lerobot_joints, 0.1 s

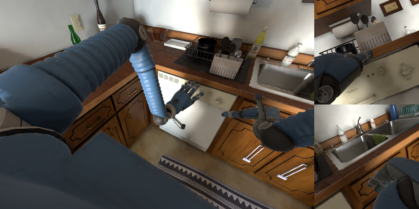R joints 122 6 27 123 26 61 35, 705 -79 922, 53 54 -66, 68 -73 -5, 154, tips 26 -17 196, 37 167 199, 7 168 200, -22 168 194. L joints 97 15 15 103 -15 79 -7, 768 206 769, 65 -20 -74, -76 -7 -65, 46, tips 98 -160 123, 47 -226 158, 8 -239 168, -30 -225 162. Torso joints 258. Camera 90 45 1429, 60 39 -70, 54 -84 0
{"right_j1.pos": 122.3, "right_j2.pos": 5.7, "right_j3.pos": 26.5, "right_j4.pos": 122.5, "right_j5.pos": 25.6, "right_j6.pos": 61.5, "right_j7.pos": 35.5, "right_grip.pos": 100, "right_thumb_x.pos": 26.3, "right_thumb_y.pos": -17.3, "right_thumb_z.pos": 196.4, "right_index_x.pos": 37.1, "right_index_y.pos": 167.0, "right_index_z.pos": 198.5, "right_middle_x.pos": 7.0, "right_middle_y.pos": 167.8, "right_middle_z.pos": 199.6, "right_ring_x.pos": -22.1, "right_ring_y.pos": 168.4, "right_ring_z.pos": 193.7, "left_j1.pos": 97.3, "left_j2.pos": 15.0, "left_j3.pos": 15.4, "left_j4.pos": 103.0, "left_j5.pos": -15.2, "left_j6.pos": 79.1, "left_j7.pos": -6.9, "left_grip.pos": 30, "left_thumb_x.pos": 98.2, "left_thumb_y.pos": -160.1, "left_thumb_z.pos": 123.2, "left_index_x.pos": 47.1, "left_index_y.pos": -225.9, "left_index_z.pos": 157.6, "left_middle_x.pos": 7.9, "left_middle_y.pos": -238.6, "left_middle_z.pos": 168.4, "left_ring_x.pos": -30.1, "left_ring_y.pos": -224.9, "left_ring_z.pos": 162.0, "t1.pos": 257.5}

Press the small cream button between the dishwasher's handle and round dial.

{"right_j1.pos": 122.3, "right_j2.pos": 5.7, "right_j3.pos": 26.5, "right_j4.pos": 122.5, "right_j5.pos": 25.6, "right_j6.pos": 61.5, "right_j7.pos": 35.5, "right_grip.pos": 100, "right_thumb_x.pos": 26.3, "right_thumb_y.pos": -17.3, "right_thumb_z.pos": 196.4, "right_index_x.pos": 37.1, "right_index_y.pos": 167.0, "right_index_z.pos": 198.5, "right_middle_x.pos": 7.0, "right_middle_y.pos": 167.8, "right_middle_z.pos": 199.6, "right_ring_x.pos": -22.1, "right_ring_y.pos": 168.4, "right_ring_z.pos": 193.7, "left_j1.pos": 97.3, "left_j2.pos": 14.9, "left_j3.pos": 15.3, "left_j4.pos": 103.1, "left_j5.pos": -15.1, "left_j6.pos": 79.0, "left_j7.pos": -7.0, "left_grip.pos": 0, "left_thumb_x.pos": 79.2, "left_thumb_y.pos": -137.1, "left_thumb_z.pos": 147.2, "left_index_x.pos": 50.1, "left_index_y.pos": -184.9, "left_index_z.pos": 188.6, "left_middle_x.pos": 8.9, "left_middle_y.pos": -80.6, "left_middle_z.pos": 168.4, "left_ring_x.pos": -22.1, "left_ring_y.pos": -94.9, "left_ring_z.pos": 180.0, "t1.pos": 257.5}
